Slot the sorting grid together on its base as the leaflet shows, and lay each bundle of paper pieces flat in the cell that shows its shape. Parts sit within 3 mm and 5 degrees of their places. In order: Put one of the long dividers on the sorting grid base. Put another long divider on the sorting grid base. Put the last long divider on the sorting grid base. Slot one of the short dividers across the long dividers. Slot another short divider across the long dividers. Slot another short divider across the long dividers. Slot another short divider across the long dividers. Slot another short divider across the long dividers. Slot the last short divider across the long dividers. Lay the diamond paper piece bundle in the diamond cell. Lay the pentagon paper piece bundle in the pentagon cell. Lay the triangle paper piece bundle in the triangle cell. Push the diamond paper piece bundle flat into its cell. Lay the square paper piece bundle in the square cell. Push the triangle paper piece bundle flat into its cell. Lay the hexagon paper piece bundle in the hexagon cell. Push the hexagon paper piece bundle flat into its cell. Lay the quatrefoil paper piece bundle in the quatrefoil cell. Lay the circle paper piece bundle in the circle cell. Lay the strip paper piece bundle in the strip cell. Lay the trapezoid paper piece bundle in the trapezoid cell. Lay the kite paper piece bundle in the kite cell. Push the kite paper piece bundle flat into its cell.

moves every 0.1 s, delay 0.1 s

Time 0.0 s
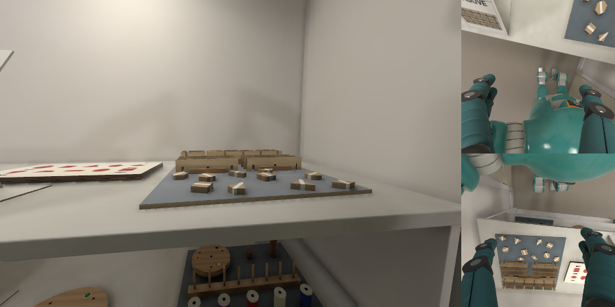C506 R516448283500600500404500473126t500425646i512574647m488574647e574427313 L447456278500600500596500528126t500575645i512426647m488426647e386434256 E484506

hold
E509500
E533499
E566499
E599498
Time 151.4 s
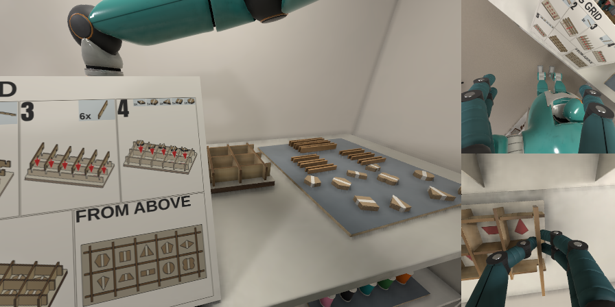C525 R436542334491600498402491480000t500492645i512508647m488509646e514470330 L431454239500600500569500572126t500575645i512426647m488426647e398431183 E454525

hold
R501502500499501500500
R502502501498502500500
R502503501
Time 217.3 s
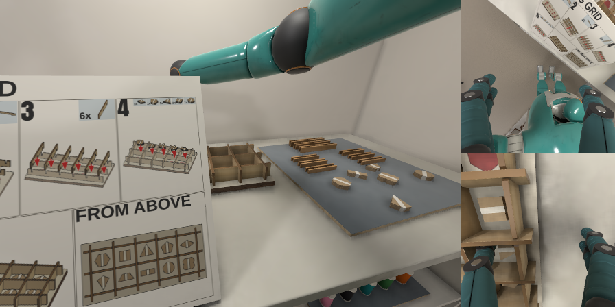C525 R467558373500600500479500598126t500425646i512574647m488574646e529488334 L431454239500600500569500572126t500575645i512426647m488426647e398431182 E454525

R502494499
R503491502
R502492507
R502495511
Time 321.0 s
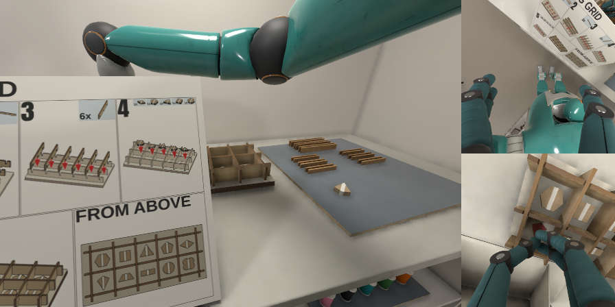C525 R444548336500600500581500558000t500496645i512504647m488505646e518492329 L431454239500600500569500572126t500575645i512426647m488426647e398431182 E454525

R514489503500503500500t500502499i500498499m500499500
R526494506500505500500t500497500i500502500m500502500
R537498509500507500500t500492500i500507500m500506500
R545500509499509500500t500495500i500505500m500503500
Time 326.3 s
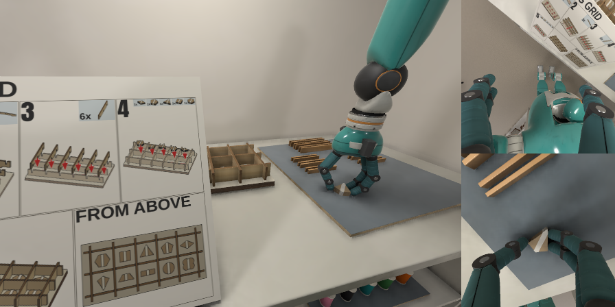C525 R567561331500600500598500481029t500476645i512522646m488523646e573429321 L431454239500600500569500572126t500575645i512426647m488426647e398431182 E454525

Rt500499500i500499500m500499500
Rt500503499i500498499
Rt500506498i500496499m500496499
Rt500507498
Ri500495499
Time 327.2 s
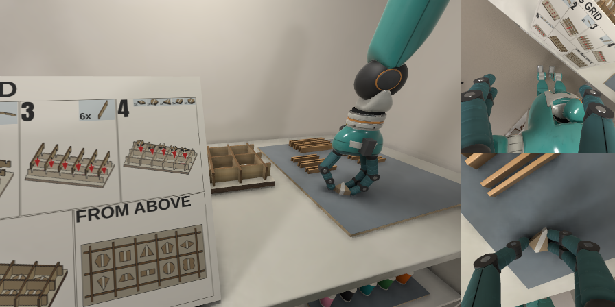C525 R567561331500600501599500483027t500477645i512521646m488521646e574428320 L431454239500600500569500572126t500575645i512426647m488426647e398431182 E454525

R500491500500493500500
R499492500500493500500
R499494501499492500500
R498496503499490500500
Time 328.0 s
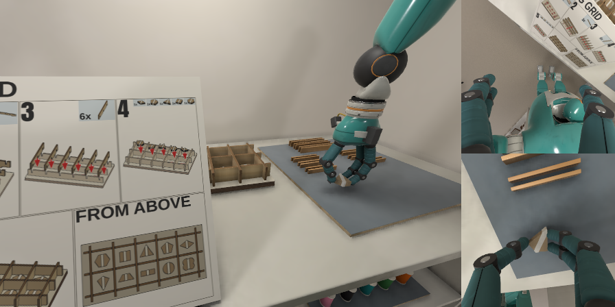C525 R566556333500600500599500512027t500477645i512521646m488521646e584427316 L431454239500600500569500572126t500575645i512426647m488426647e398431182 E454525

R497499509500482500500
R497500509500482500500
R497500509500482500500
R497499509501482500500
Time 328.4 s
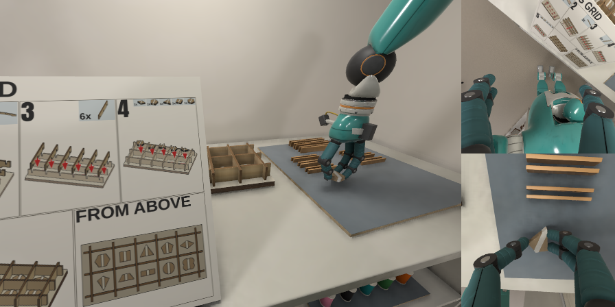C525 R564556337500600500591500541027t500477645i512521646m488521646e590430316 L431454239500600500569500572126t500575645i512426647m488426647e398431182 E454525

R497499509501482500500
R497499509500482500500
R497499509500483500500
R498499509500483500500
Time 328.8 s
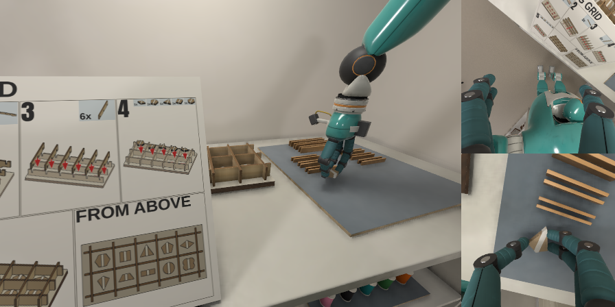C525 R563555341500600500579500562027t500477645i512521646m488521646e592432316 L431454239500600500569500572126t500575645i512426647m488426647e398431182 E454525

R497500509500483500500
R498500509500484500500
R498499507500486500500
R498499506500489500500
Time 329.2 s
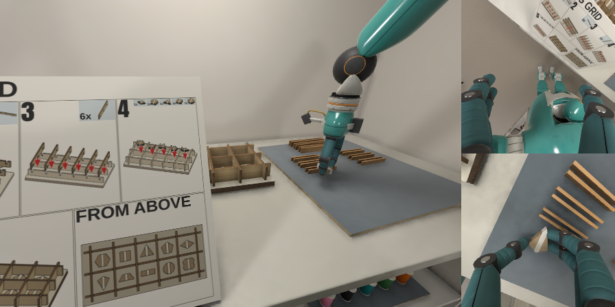C525 R562555345500600500560500580027t500477645i512521646m488521646e594435316 L431454239500600500569500572126t500575645i512426647m488426647e398431182 E454525

R499500504500492500500
R499500502500495500500
R499499501500497500500
R499500501500498500500
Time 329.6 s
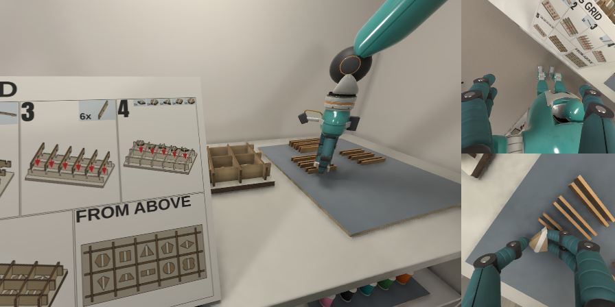C525 R561555346500600500549500587027t500477645i512521646m488521646e596437317 L431454239500600500569500572126t500575645i512426647m488426647e398431182 E454525

hold
hold
hold
R498499501500498500500
R496497503500496500500
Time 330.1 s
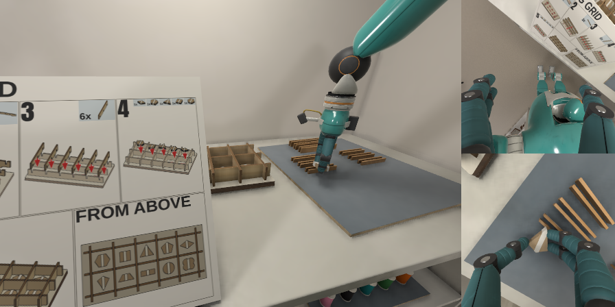C525 R561555347500600500548500588027t500477645i512521646m488521646e596437317 L431454239500600500569500572126t500575645i512426647m488426647e398431182 E454525

R492496504500493500500
R489495505500491500500
R486493507500488500500
R483491509500485500500
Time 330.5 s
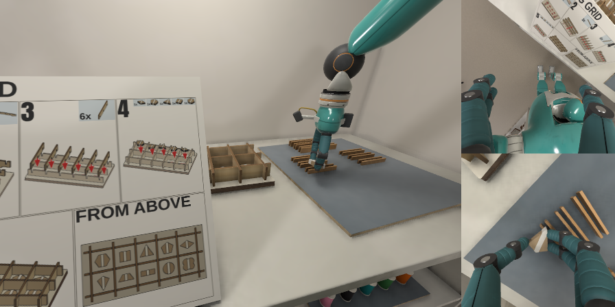C525 R558553348500600500539500592027t500477645i512521646m488521646e597439317 L431454239500600500569500572126t500575645i512426647m488426647e398431182 E454525

R480491509500483500500
R479491510500482500500
R480492510500482500500
R479492510500482500500
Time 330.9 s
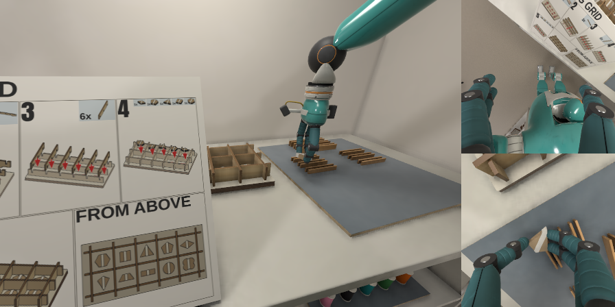C525 R550549352500600500515500599027t500477645i512520646m488521646e600447319 L431454239500600500569500572126t500575645i512426647m488426647e398431182 E454525

R479492509500482500500
R479492509500482500500
R478494507500482500500
R477496504500482500500
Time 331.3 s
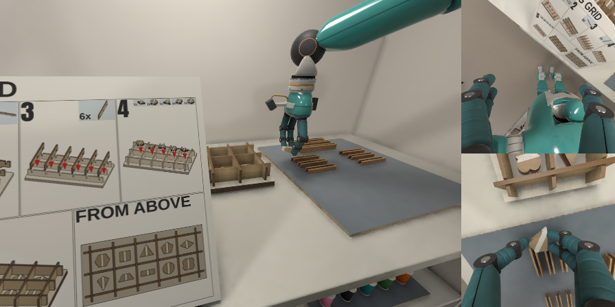C525 R540545357500600500485500599027t500477645i512520646m488521646e601466323 L431454239500600500569500572126t500575645i512426647m488426647e398431182 E454525

R476498501500482500500
R474498499501482500500
R472499498501482500500
R471500498500482500500
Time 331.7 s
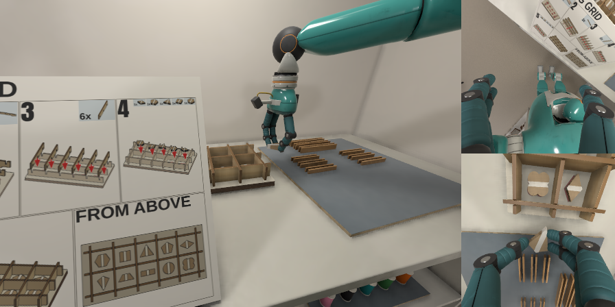C525 R530544357500600500462500592027t500477645i512520646m488521646e597474326 L431454239500600500569500572126t500575645i512426647m488426647e398431182 E454525

R471500498500483500500
R471499497500482500500
R473499497500482500500
R473500496500482500500
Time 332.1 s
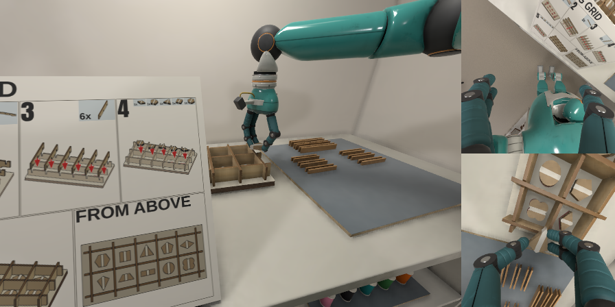C525 R518544356500600500438500579027t500477645i512520646m488521646e588482330 L431454239500600500569500572126t500575645i512426647m488426647e398431182 E454525

R472500495500482500500
R472500494500482500500
R472500493500482500500
R471500492500482500500
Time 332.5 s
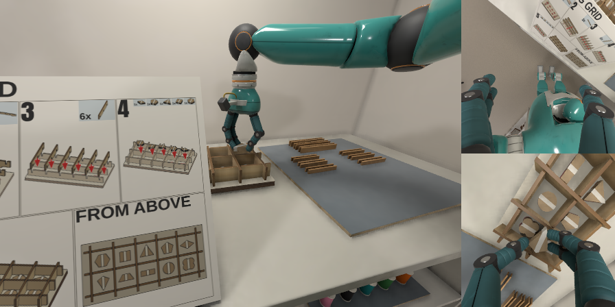C525 R506544354500600500419500559027t500477645i512520646m488521646e577488334 L431454239500600500569500572126t500575645i512426647m488426647e398431182 E454525

R471499493500482501500
R471499492500482501500
R471499491500482500500
R470499491501482500500
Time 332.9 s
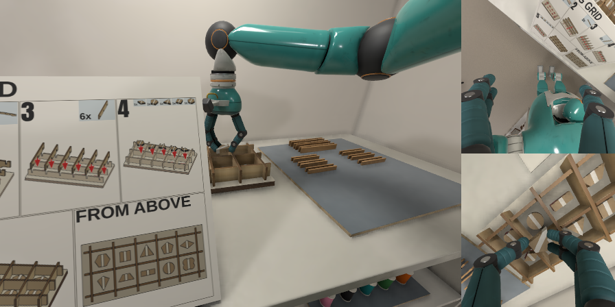C525 R493544351500600500406500535027t500477645i512520646m488521646e566491335 L431454239500600500569500572126t500575645i512426647m488426647e398431182 E454525

R471500491500482500500
R472500491500483500500
R471500492500483500500
R470500492500482500500
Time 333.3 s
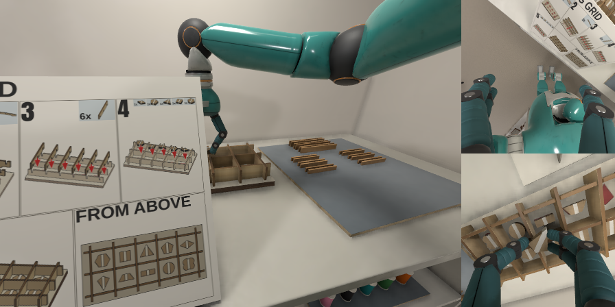C525 R480543347500600500400500508027t500477645i512520646m488521646e554493336 L431454239500600500569500572126t500575645i512426647m488426647e398431182 E454525

R470500492500482500500
R470500491500482501500
R471499491500482501500
R471499491501482500500
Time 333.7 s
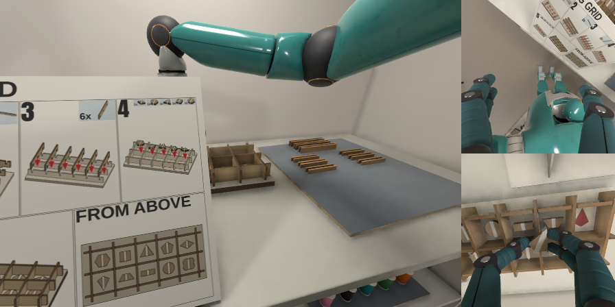C525 R466544342500600500403500478027t500477645i512520646m488521646e538494335 L431454239500600500569500572126t500575645i512426647m488426647e398431182 E454525

R471500492501482500500
R471501492500482500500
R473501492500483500500
R476501492500485501500
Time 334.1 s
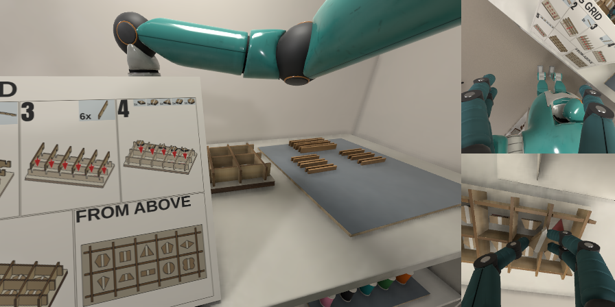C525 R454544339501600500411500455027t500477645i512520646m488521646e528493332 L431454239500600500569500572126t500575645i512426647m488426647e398431182 E454525

R481502493500488501500
R485504495500491500500
R491508498500495500500
R497510499
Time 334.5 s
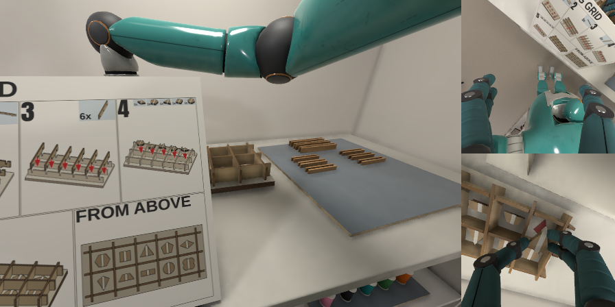C525 R445545336500600500421500438027t500477645i512520646m488521646e519492329 L431454239500600500569500572126t500575645i512426647m488426647e398431182 E454525

R500507500
hold
hold
hold
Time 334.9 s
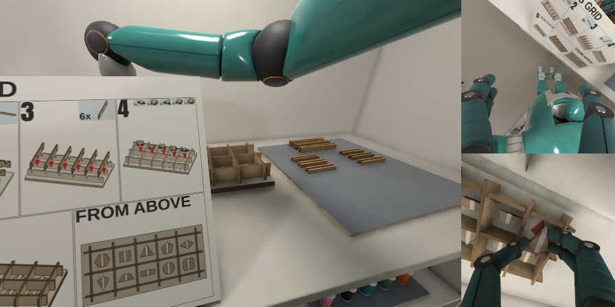C525 R445547336500600500422500438027t500477645i512520646m488521646e519493329 L431454239500600500569500572126t500575645i512426647m488426647e398431182 E454525

R501502500500501500500t500503500i500498500
R501503500500502500500
R501503500500503500500t500502500i500499500
R500503500500503500500
hold
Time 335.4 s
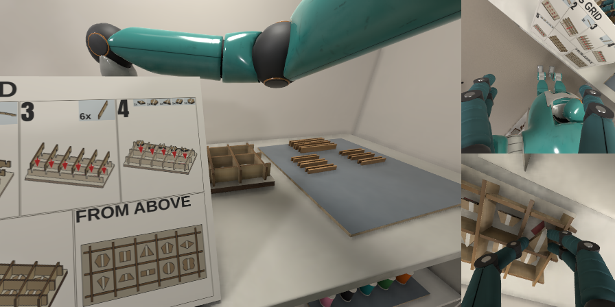C525 R445548336500600500420500440027t500477646i512521647m488521646e520494329 L431454239500600500569500572126t500575645i512426647m488426647e398431182 E454525

hold
hold
Rt500501500m500499500
Rt500501500i500499500m500499500
Rt500498500i500502500m500502500
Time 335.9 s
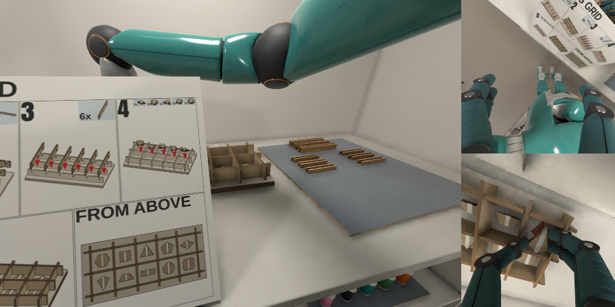C525 R445549336500600500419500441027t500477646i512521647m488521646e519494328 L431454239500600500569500572126t500575645i512426647m488426647e398431182 E454525

Rt500497500i500503500m500503500
Rt500497500i500504500m500503500
Ri500504500
hold
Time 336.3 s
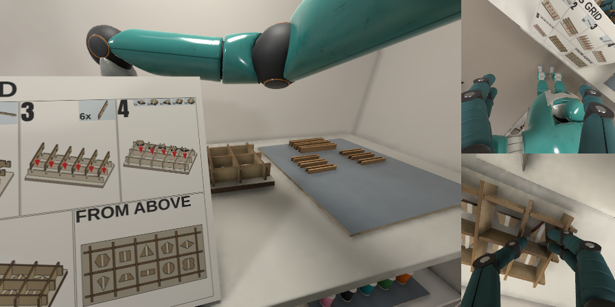C525 R445549336500600500419500441033t500474646i512523647m488524646e519494328 L431454239500600500569500572126t500575645i512426647m488426647e398431182 E454525

Ri500501500m500501500
hold
hold
Re501494502
Re501485505
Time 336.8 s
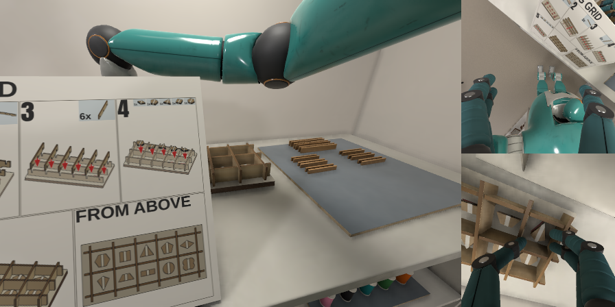C525 R445549336500600500419500441035t500473646i512526647m488525646e519494328 L431454239500600500569500572126t500575645i512426647m488426647e398431182 E454525

Re501480506
R500500499e500479506
Re500479505
Re499479504
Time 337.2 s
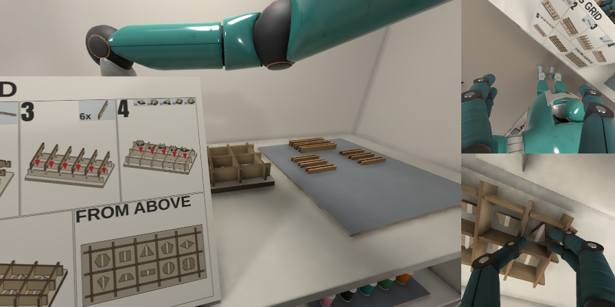C525 R445549336500600500419500441035t500473646i512526647m488525646e520487331 L431454239500600500569500572126t500575645i512426647m488426647e398431182 E454525

Re498479502
Re498483501
hold
hold
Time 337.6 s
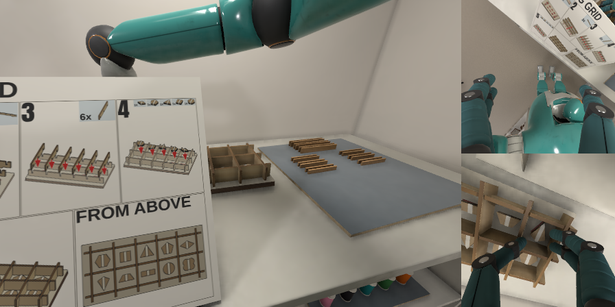C525 R445549336500600500419500441035t500473646i512526647m488525646e519478332 L431454239500600500569500572126t500575645i512426647m488426647e398431182 E454525

hold
hold
R501496501500501500500t500496500i500504500m500505500
R501493501500502500500m500504500
R499494502500506500500t500495500i500505500m500505500
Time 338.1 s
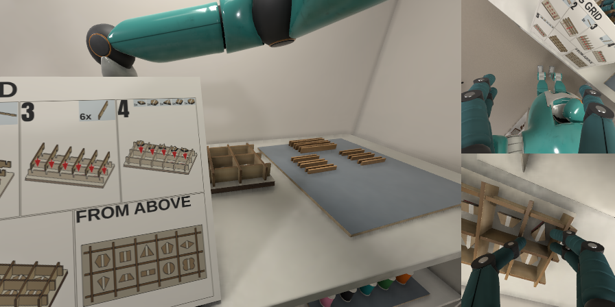C525 R445548336500600500419500442039t500471646i512527647m488527647e519478332 L431454239500600500569500572126t500575645i512426647m488426647e398431182 E454525

R499498502500510500500
R498500503500513500500t500495500i500505500m500505500
R498500505500516500500t500497500
R498500506500517500500t500495500i500506500m500506500
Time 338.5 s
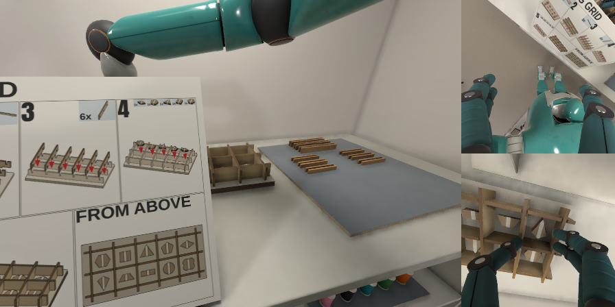C525 R445547337500600500410500456049t500466646i512532647m488532647e519477332 L431454239500600500569500572126t500575645i512426647m488426647e398431182 E454525

R498500506500518500500i500503500m500503500
R498500506500518500500t500494500i500506500m500506500
R498500506500518500500t500496500i500503500m500503500
R498500506500518500500t500494500i500506500m500506500
